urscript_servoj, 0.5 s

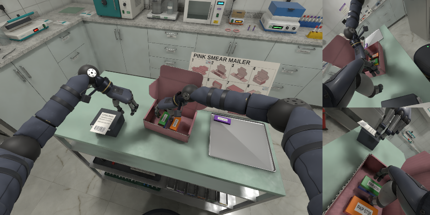R joints 72 24 -97 73 92 -37 -23, 586 -17 914, 0 0 -100, 39 92 0, 50, tips 15 14 124, 24 79 126, 6 79 125, -10 41 61, -22 39 57. L joints 49 33 -42 78 88 -86 -65, 552 158 999, -1 -5 -100, 7 100 -5, 30, tips 15 -24 124, 24 -69 125, 6 -69 125, -10 -40 66, -21 -39 59. Torso joints 807. Base. Head 0 49. Camera 128 0 1515, 66 0 -75, 0 -100 0
servoj([1.2627, 0.4128, -1.7002, 1.2790, 1.6127, -0.6390, -0.4090]) # right
rq_move(122) # right
set_thumb([0.015, 0.014, 0.124]) # right
set_index([0.024, 0.079, 0.126]) # right
set_middle([0.006, 0.079, 0.125]) # right
set_ring([-0.010, 0.041, 0.061]) # right
set_little([-0.022, 0.039, 0.057]) # right
servoj([0.8625, 0.5749, -0.7278, 1.3700, 1.5435, -1.4975, -1.1278]) # left
rq_move(175) # left
set_thumb([0.015, -0.024, 0.124]) # left
set_index([0.024, -0.069, 0.125]) # left
set_middle([0.006, -0.069, 0.125]) # left
set_ring([-0.010, -0.040, 0.066]) # left
set_little([-0.021, -0.039, 0.059]) # left
set_torso([0.807])
set_base([0.000, 0.000, 0.0000])
set_head([0.0016, 0.8537])

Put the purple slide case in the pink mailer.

servoj([1.3695, 0.5238, -1.7135, 1.4868, 1.4828, -0.6746, -0.1206]) # right
set_index([0.023, 0.079, 0.125]) # right
set_ring([-0.010, 0.041, 0.065]) # right
set_little([-0.021, 0.039, 0.059]) # right
servoj([0.8627, 0.5746, -0.7283, 1.3715, 1.5428, -1.4974, -1.1260]) # left
rq_move(174) # left
set_thumb([0.015, -0.024, 0.125]) # left
set_base([0.000, 0.000, 0.0003])
set_head([0.0026, 0.8518])
